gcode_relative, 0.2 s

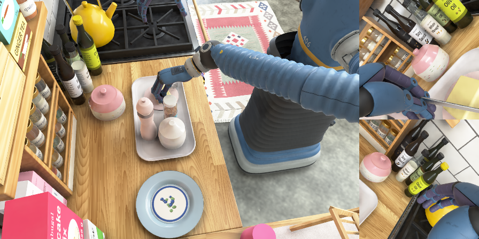R 718 5 1157, 0 0 -100, 100 0 0, 116, tips 15 -27 139, 23 111 142, 6 111 142, -11 111 137. L 755 216 981, 29 8 -95, -96 2 -29, 0, tips 14 -36 143, 24 -43 143, 6 -45 142, -10 -42 138. Camera 800 808 1730, -9 -54 -83, -99 16 1

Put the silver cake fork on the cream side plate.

T2 G91 G1 X-1.4 Y-2.2 Z-1.5
T2 M100 (thumb) 0.2 -1.5 0.0
